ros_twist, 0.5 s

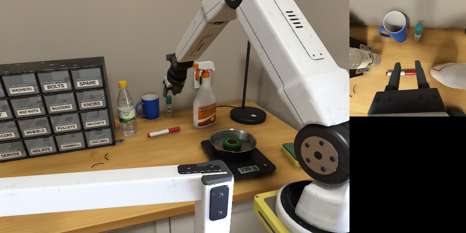R 731 120 155, 62 12 -77, 19 -98 0, 31. Camera -119 298 455, 88 -20 -42, -24 -97 -4

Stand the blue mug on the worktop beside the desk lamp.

twist: {linear: {x: 0.158, y: 0.028, z: -0.018}, angular: {x: 0.04, y: -0.23, z: 0.00}}
gripper: {position: 0.034}
